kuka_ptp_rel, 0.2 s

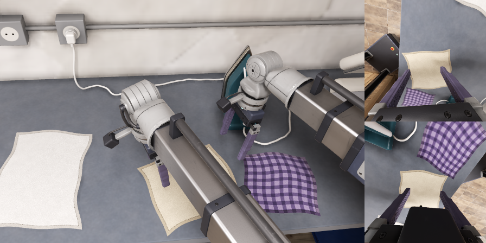R joints 16 48 61 9 -88 101, 556 -281 983, 7 14 -99, -89 46 0, 80. L joints -21 116 146 9 -91 -96, 651 -96 984, -8 -14 -99, 89 -46 -1, 80. Torso joints 730. Camera 313 310 1706, 39 -57 -73, -79 -61 6

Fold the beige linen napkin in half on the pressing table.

R: PTP_REL {A1 -0.22, A2 -0.3, A3 -0.2, A4 -0.40, A5 -0.06, A6 0.21}
L: PTP_REL {A1 -0.11, A2 0.2, A3 0.2, A4 -0.37, A5 0.09, A6 0.10}
SET_torso({t1 -20.2})
